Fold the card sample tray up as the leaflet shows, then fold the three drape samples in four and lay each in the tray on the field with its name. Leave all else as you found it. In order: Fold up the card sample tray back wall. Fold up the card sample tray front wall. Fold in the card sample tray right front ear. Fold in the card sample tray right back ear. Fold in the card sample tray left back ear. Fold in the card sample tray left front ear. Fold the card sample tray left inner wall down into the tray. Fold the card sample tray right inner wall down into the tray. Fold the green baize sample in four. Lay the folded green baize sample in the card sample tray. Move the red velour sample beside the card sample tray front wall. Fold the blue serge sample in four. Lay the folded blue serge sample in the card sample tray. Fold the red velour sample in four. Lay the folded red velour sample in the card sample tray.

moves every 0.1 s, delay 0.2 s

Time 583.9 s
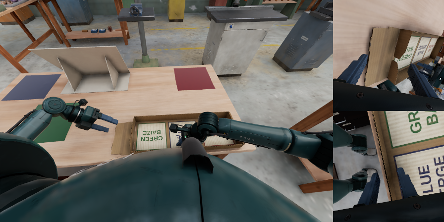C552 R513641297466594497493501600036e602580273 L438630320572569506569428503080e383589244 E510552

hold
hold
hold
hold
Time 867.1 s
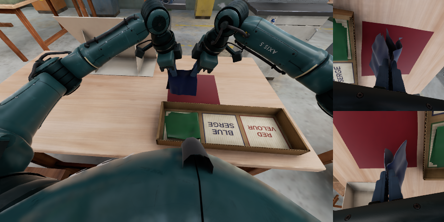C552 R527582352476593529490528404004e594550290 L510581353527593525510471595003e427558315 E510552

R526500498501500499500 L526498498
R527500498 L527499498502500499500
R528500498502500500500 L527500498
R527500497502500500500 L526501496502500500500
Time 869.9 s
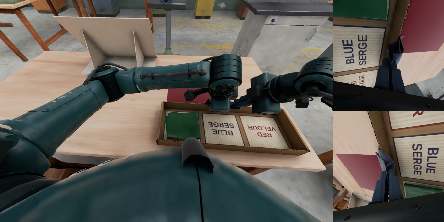C552 R565593323477586545491544411004e630555246 L547592323529587540509456589003e459563315 E510552

R497513481500499499500 L499512483501498501500
R497513479 L499513482
R498511483500500500500 L499512486500500500500
R498511486500501501500 L499511488500501500500
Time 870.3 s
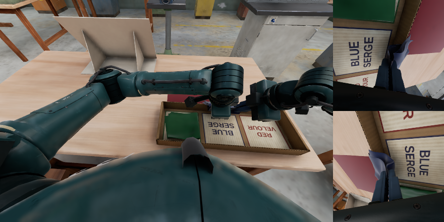C552 R564597318478587545492544411004e631555244 L547595318527587541508455589003e460565314 E510552

R498512486500502500500 L499511487500502500500
R498512486 L499511486
R498512486 L498513486
R499513486 L498513485
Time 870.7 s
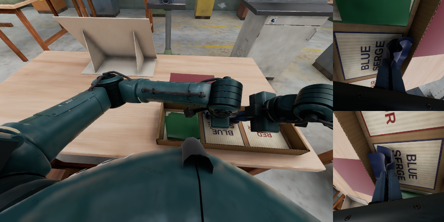C552 R563601312478586545490544411004e632556239 L547600313528587541509455589003e460568313 E510552

R499512486 L498513486
R499511488 L498513487e501505498
R499511489 L499512488
R499510489 L499510489
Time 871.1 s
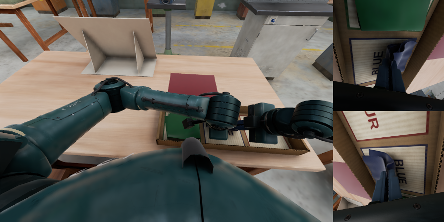C552 R563607306479587545490544411004e633556235 L546605307528587541509455589003e460571311 E510552

R499509489 L499509489
R500507492 L499507492
R500504496 L500504496
hold
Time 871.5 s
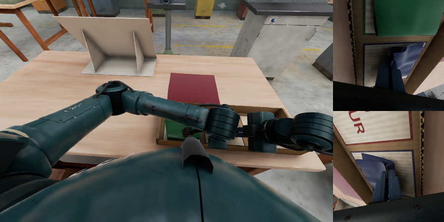C552 R562610302479587545490544411004e633556231 L545609302529587541509455589003e461573310 E510552

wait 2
R500500499500500501518 L500500499500500500519
L500499499499501500500
hold
R499500499499501500500 L500499500
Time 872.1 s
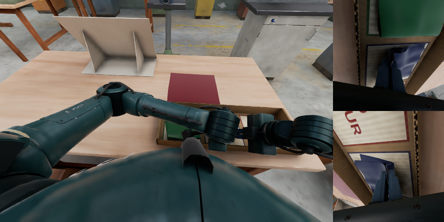C552 R562611301478586545490544411006e634556230 L545610302529587541509455589004e461574310 E510552

R499498498 L500498499
R500496498498500500500 L500496497498500500500
R501493496494500501500 L499492495494500501500
R501489494490500501500e500494507 L498489493490500501500
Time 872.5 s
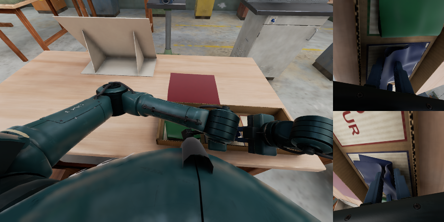C552 R562611300478587545489543411022e634556230 L545609301529587540510456589023e461574310 E510552

R500484492486500501500e500492512 L498484492486500501500
R500480492484500501500 L498479492484500501500
R502475498483500502500 L497474498483500502500
R505472505484499502500 L495473506484500502500
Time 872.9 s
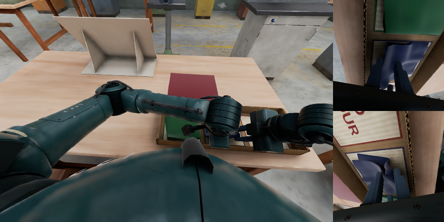C552 R563607298477592533488531406022e634554233 L545605299528592528511468594023e461573310 E510552

R507474512487499501500 L493476514487500501500
R507481516490500501500 L491481519491500501500
R507484519492500501500 L491483521492500501500
R506485518493500500500 L492485519493500501500e491487507
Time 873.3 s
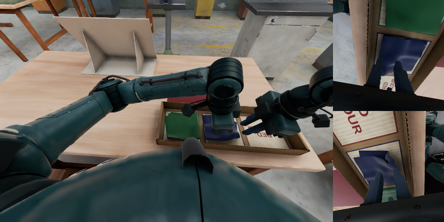C552 R564596299475596512489510401022e632552242 L543594300526596507511490599023e460571312 E510552

R504490512496500500500 L494490512496500500500e492489506
hold
L500499500
hold
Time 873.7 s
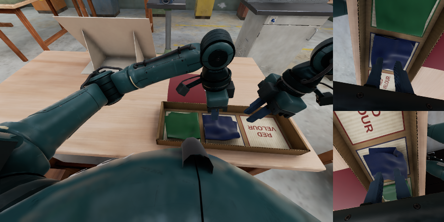C552 R567590305474597503489500401022e630552250 L539588308525597498511499599023e456566314 E510552

hold
hold
R499505501500503502540 L493501513500499500522
R499509502500506504540 L487500527
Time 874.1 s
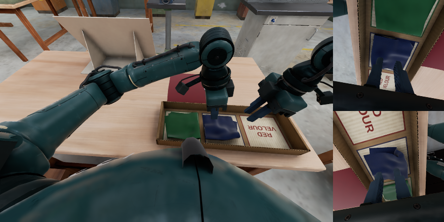C552 R567589306474597503488500401022e630552250 L539588308525597498511499599023e456566314 E510552

R500512503501507504540 L483500535
R500512503501507504540 L483500533501500501500
R499512502501507505500 L483501533501499501500
R499512503500507505500 L483501534
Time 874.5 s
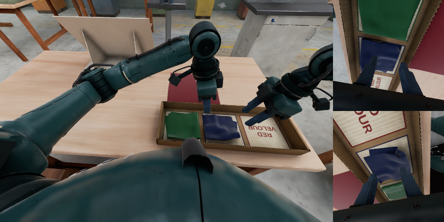C552 R567593306470595506481500402049e630553248 L534588319525597498510499599045e451565315 E510552

R499512503500507505500 L483500534
R499512504501507505500 L483501534
R499512503501507505500 L486504533
R499512502501506504500 L490508532
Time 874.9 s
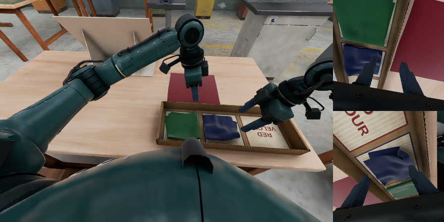C552 R566598308464593509471498404076e631554244 L527588333525597499510499600045e445563316 E510552

R498514499 L492509532
R498515495500501501500 L492510532
R499513493 L492509532501499500500
R500510494 L492510533
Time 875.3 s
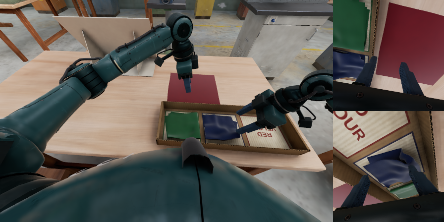C552 R565604308460591513465498406076e632556241 L522591346525597499510499600045e444562316 E510552

R500508495 L493510533
R500507496 L493510533500500500500
R501507496 L492509533
R501507497 L492509531
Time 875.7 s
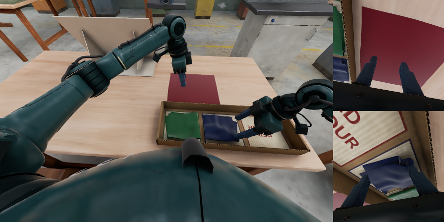C552 R565608306460591513464497407076e632557239 L519595360525597499509499600045e446561317 E510552

R500506498 L495506519
R500505499
R500503499 L500500501
hold
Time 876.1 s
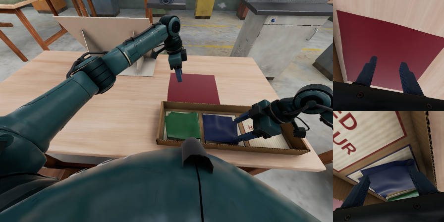C552 R565611304460591513465497407076e632557238 L516598370525597499509499600045e451558317 E510552

hold
hold
R500502500499500501500
R499503500497500501500
R499504500497500501500
